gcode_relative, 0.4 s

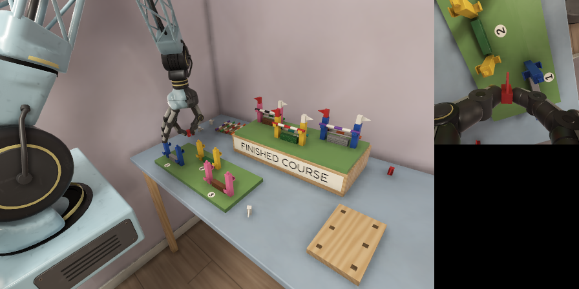R 552 260 165, -4 1 -100, -93 37 4, 7, tips 0 -17 174, 30 102 174, 0 14 176, -30 95 176. Base. Camera 114 -432 544, 56 66 -50, 72 -69 -12

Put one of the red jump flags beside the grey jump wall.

G91 G1 X-46.7 Y14.3 Z-7.3 A0.0 B-0.2 C18.8 S0.0
